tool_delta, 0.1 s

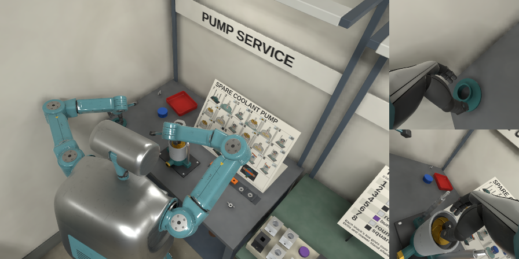R -47 1079 879, 3 100 10, 30 -10 95, 51, tips 16 11 124, 24 77 126, 6 76 125. L -388 1189 1087, 0 100 0, 71 0 -70, 66, tips 15 -6 124, 23 -87 125, 6 -87 125. Base. Camera 1240, 2 76 65, 100 -3 0

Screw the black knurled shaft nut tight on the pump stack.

R499491500503501488495t499501500i500494500m500495500 L500500500t500500500i500500500m500500500 B500500500
